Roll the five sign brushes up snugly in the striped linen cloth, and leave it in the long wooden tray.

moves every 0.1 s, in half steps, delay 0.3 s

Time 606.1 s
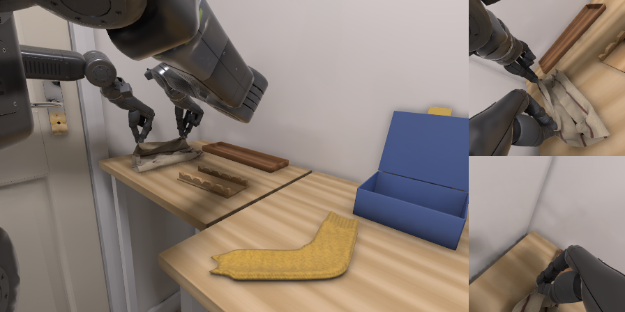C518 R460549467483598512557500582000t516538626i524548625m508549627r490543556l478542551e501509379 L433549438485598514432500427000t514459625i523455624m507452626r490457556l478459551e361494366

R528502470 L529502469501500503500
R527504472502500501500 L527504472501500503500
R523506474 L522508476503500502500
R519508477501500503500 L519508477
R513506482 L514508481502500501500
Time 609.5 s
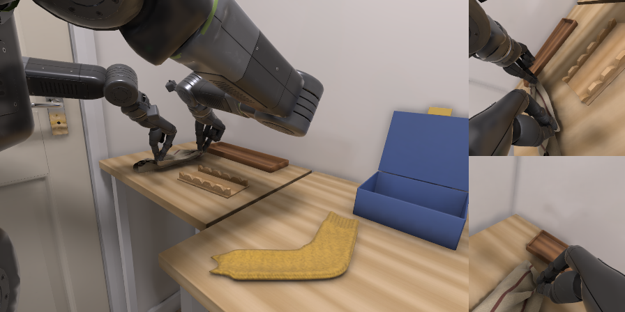C518 R477557452479597515557500582000t516538626i524548625m508549627r490543556l478542551e523512362 L451557422482597518432500427000t514459625i523455624m507452626r490457556l478459551e370500364

R500516496 L499518497
R498516499 L497516501
R496514500 L496512500
R497510498 L496510500
hold
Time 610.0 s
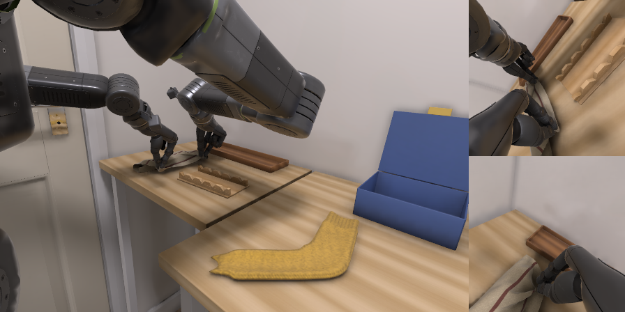C518 R477562451479597515557500582000t516538626i524548625m508549627r490543556l478542551e523512361 L451562421481597518432500427000t514459625i523455624m507452626r490457556l478459551e372503363

R499500497
hold
hold
hold
hold
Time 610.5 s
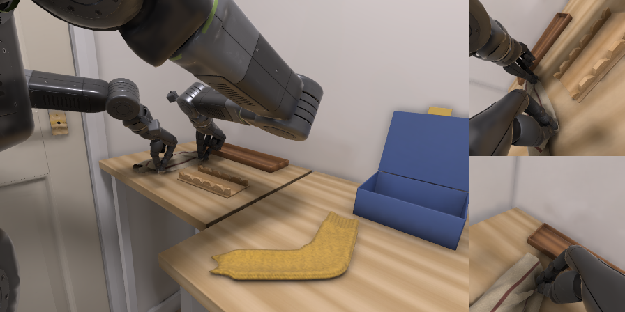C518 R477564451479597515557500582000t516538626i524548625m508549627r490543556l478542551e522513361 L451564422481597518432500427000t514459625i523455624m507452626r490457556l478459551e372505362

hold
hold
hold
hold
Rt501518493m497491494 Lt502484494m499507496
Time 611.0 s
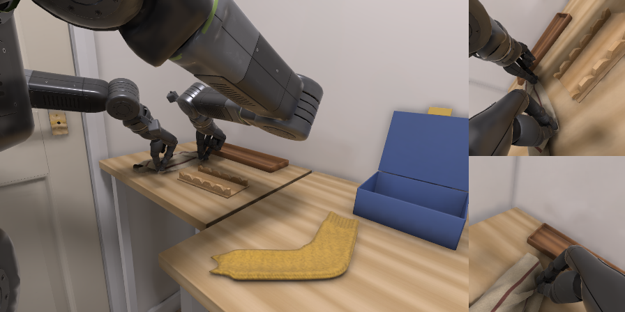C518 R477564451479597515557500582000t516538626i524548625m508549627r490543556l478542551e522513361 L451564422482597518432500427000t514459625i523455624m507452626r490457556l478459551e372505362

Rt500512496i499498499m498496497r500499502l501499503 L498498496t502490496i500499500m499502497r500501502l500500501
Rt500504498i500507501m499503498r500498507 Lt501499498i500495500m500495499r500502506l501502506
Rt500500499i500508501m501507499r500498509l501498507 Lt501503500i501491502m500492500l501502507
Rt500499499i500510501m500507499l500499504 Lt502504500i501487502m500494500r500501504
Ri501511501m500505500r500500504 Lt502504500i500491500r500500502l500501504
Rm500502500l500500502 Lt501502500i500496500r500500502l500500502
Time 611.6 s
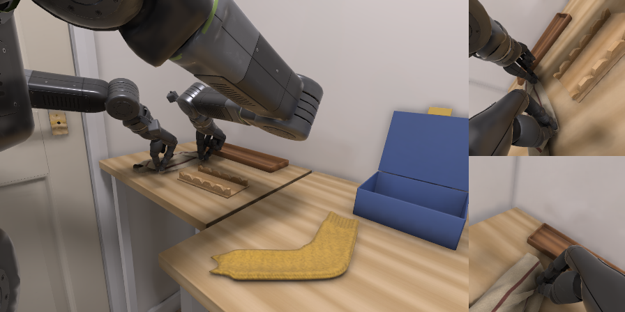C518 R477564451479597515557500582000t515538625i524548625m506550626r490541559l479541553e522513361 L451564421482597518432500427000t514459624i523453624m506450625r490458558l478459553e372505362

Ri500501499m500499500 Li500501500r500500502
R500496500t500497500i500500499m500502500 Lt499503500i500498500m500496500r500500502
Rl500500501 L498496496r500500502
R502496501t500495500i500503500m500505500 L496496495t500504500i500497500m500495500
R502498501t500495500i500505500m500505500 L494498494t500505500i500495500m500495500
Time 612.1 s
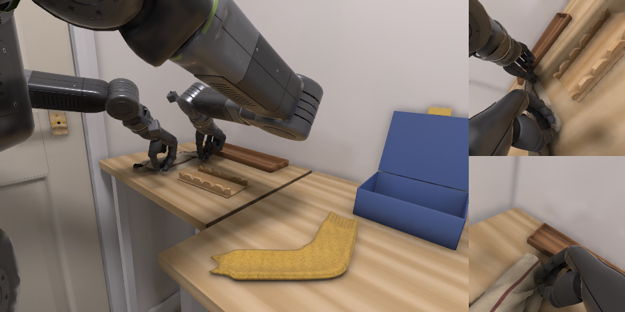C518 R477564451479597515557500582006t515537624i524560626m506557625r490540566l479539558e522513361 L451564421482597518432500427004t516463624i524442626m506444625r490459564l479461559e372505362

Ri500504500 L494498494
R502498501t501494500i500506500m500506500 L495498492t500507500i500494500m500494500
R502496501t501496500i500503500m500503500 L495496492t500503500i500497500m500497500
R503494499t500493500i500507500m500507500 Lt500507500i500493500m500493500
R503490499t500497500i500503500m500503500 L497492493t500503500i500497500m500497500
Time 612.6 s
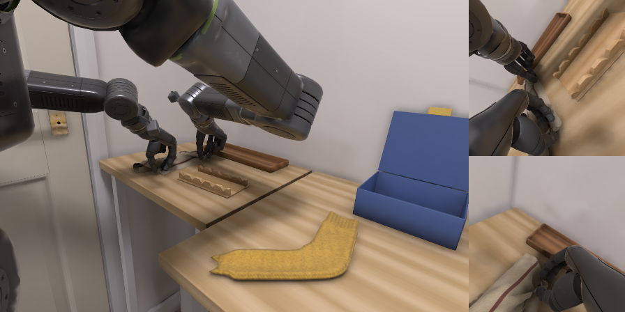C518 R478564452479597515557500582016t514531624i524563625m506563625r490540566l478539559e522513361 L450564421482597518432500427016t515469624i524437625m506438625r490459566l479461560e371505362

R504482498t500494500i500506500m500506500 L496482491t500506500i500494500m500494500
R504470498 L496470491
R505458496498500499500 L496460491498500499500
R505454496499496497500t500497500i500502500m500502500 L494452487497498498500
R499456494499486494500 L487448483496492495500
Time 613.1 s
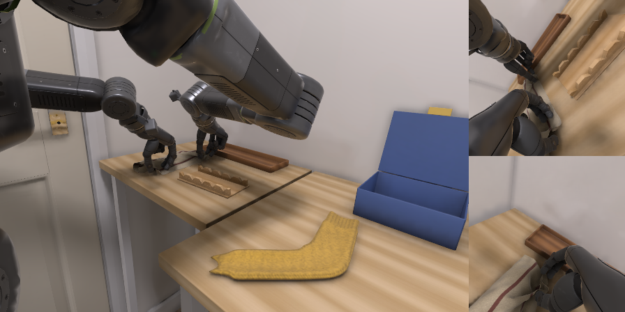C518 R479563453479597515557500582030t515525624i524569625m506570625r490541566l478539559e523513361 L450563420481597518432500427030t515475624i524431625m506431625r490459566l479461560e369505363

R487464494497472493500t500496500i500504500m500504500 L475450475495482490500
R473472495496454491500t500496500i500504500m500504500 L463450469490468482500e456492503
R464478496497438489500i500504500m500504500 L450450464488458478500
R457484494497428489500t500495500i500505500m500505500 L445450460486452477500e447486502
R455486493497428489500i500503500m500503500 L443454459487450480500e448478503
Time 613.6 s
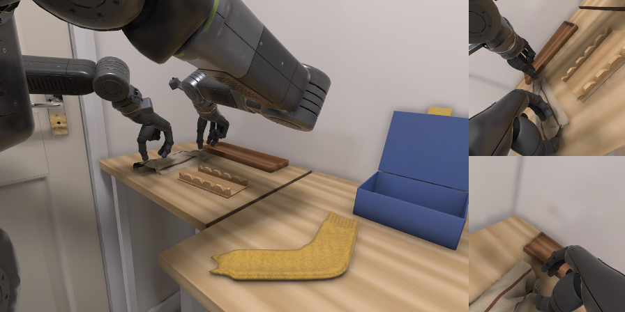C518 R479554452480597512550500587040t515520624i524574625m506574625r490540566l478539559e525509362 L448552416484598514436501423036t515478624i524428625m506428625r490459566l479461560e364501364

R451492488500426488500t500494500i500505500m500505500 L442456461491448485500e458478502
R449498484503426488500t500497500i500503500m500503500 L441460465494446491500e469488500
R449506480505428489500t500495500i500505500m500505500 L442462468496446495500e484492499
R446508478506428487500t500497500i500503500m500503500 L443464471498446499500
R446510478506430487500t500495500i500505500m500504500 L444466472499446502500
